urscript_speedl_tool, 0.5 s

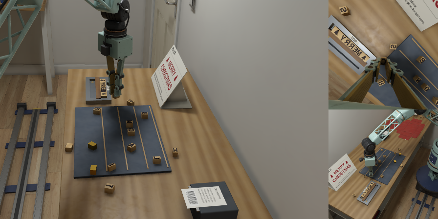R -149 738 1394, 1 100 -1, 74 -1 -68, 17. Base. Camera 820, 4 51 86, 100 -7 0

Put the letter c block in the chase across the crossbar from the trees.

speedl(in_tool([-0.083, -0.173, 0.010, 0.01, 0.00, 1.11]), a=5)
rq_move(240)
set_base([0.000, 0.000, 0.000])
